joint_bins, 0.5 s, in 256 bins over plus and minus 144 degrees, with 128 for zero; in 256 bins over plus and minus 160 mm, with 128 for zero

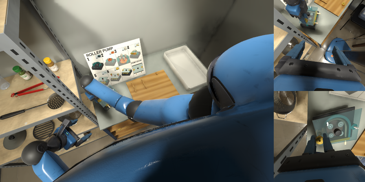R joints -29 27 66 0 -92 -165, 531 32 114, 0 0 -100, 24 -97 0, 26. L joints 14 -23 141 33 -102 107, 336 155 255, 32 -48 -82, -92 -36 -15, 94. Torso joints 845. Camera 87 -31 912, 41 -23 -88, -48 -88 0

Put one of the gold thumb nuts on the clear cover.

128 129 125 128 130 128 0 128 128 128 128 128 128 255 128
